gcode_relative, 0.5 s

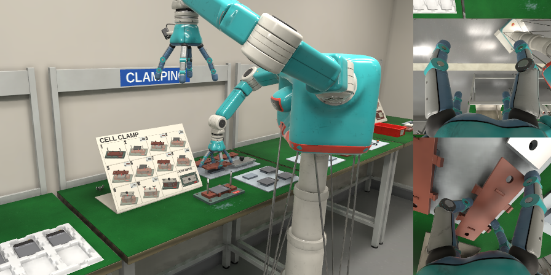R 371 -418 44, 0 0 -100, -51 86 0, 48, tips 0 -30 123, 85 0 117, 0 32 123, -86 0 117. L 427 335 538, 0 0 -100, 0 -100 0, 126, tips 0 73 123, 73 0 123, 0 -73 123, -73 0 123. Base. Camera 313 1237 614, 6 -97 -25, -100 -7 2

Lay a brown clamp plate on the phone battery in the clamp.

T1 G91 G1 X-9.3 Y26.7 Z41.2 A0.0 B0.0 C0.0 S32.8
